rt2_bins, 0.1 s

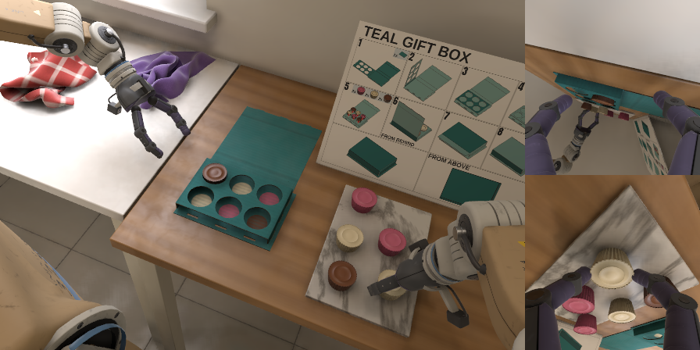R 450 -397 39, 18 25 -95, -81 59 0, 45, tips 0 -32 146, 0 30 146. L 495 117 43, -7 -78 -63, 94 15 -29, 93, tips 0 55 146, 0 -55 147. Base. Camera 17 -355 710, 58 30 -76, 53 -85 6

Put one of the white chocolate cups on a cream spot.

0 128 130 137 128 128 128 198 128 125 129 128 131 129 128 128 128 128 128 128 65 128 128 128 128 128 128 128 128 128
